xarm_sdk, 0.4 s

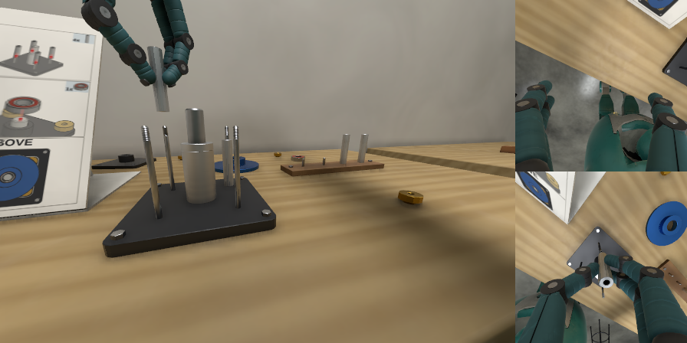R 423 -114 163, 3 -7 -100, 36 -93 7, 4, tips 0 -10 145, 12 12 146, -12 10 146. L 330 149 179, 0 0 -100, 0 -100 0, 126, tips 0 75 145, 12 -74 147, -12 -74 147. Base. Camera 170 -60 101, 74 -62 -26, -65 -76 0
right.set_servo_cartesian([423.2, -113.5, 163.4, 175.9, -0.2, 20.9])
right.set_gripper_position(26)
right.move_thumb(0.0, -9.7, 144.7)
right.move_index(11.5, 12.3, 145.7)
right.move_middle(-11.5, 10.0, 146.3)
left.set_servo_cartesian([330.3, 149.5, 178.7, 180.0, 0.0, 0.0])
left.set_gripper_position(850)
left.move_thumb(0.0, 75.1, 145.4)
left.move_index(11.5, -74.1, 146.5)
left.move_middle(-11.5, -74.1, 146.5)
base.move(0.0, 0.0, 0.0)

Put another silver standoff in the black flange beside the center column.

right.set_servo_cartesian([423.3, -112.6, 151.0, 177.2, 1.6, 20.9])
right.set_gripper_position(0)
right.move_thumb(0.0, -0.9, 140.8)
right.move_index(11.5, 4.4, 142.7)
right.move_middle(-11.5, 3.0, 143.5)
left.set_servo_cartesian([330.4, 149.5, 178.6, 180.0, 0.0, 0.0])
